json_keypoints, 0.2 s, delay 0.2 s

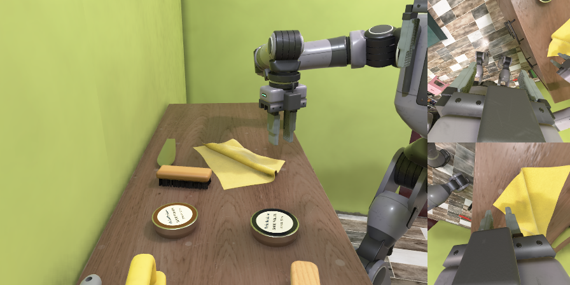R 405 -304 67, 0 0 -100, 94 -34 0, 30. L 404 -15 271, 0 0 -100, 0 -100 0, 94. Camera 1029 138 373, -63 -68 -39, -73 69 -2
{"right": {"points": [404.9, -304.8, 186.7, 381.4, -295.9, 66.7, 428.1, -313.0, 66.6]}, "left": {"points": [403.8, -15.2, 390.9, 403.9, -72.2, 270.9, 403.7, 41.8, 270.9]}}

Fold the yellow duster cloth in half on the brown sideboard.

{"right": {"points": [402.5, -296.2, 186.8, 378.9, -287.1, 66.9, 425.7, -303.8, 66.7]}, "left": {"points": [403.5, -15.6, 391.3, 403.6, -72.7, 271.4, 403.5, 41.3, 271.3]}}
